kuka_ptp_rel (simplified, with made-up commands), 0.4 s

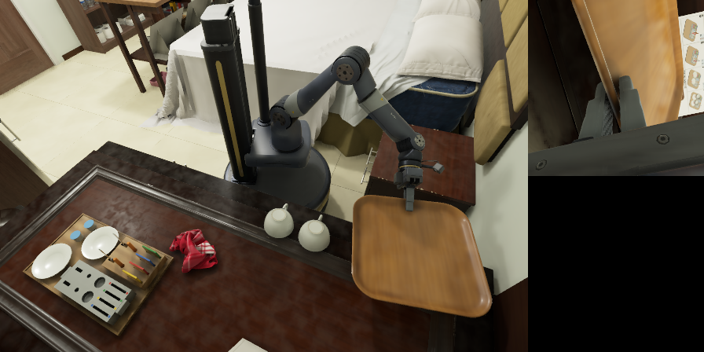R joints 28 48 79 -80 58 30, 484 -436 216, -9 -90 -43, -6 -43 90, 10. Torso joints 95. Base. Camera 135 -989 996, -13 64 -75, 99 11 -8

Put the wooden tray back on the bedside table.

PTP_REL {A1 -8.42, A2 -10.30, A3 19.42, A4 -9.82, A5 -4.72, A6 10.62}
GRIP(0.0)
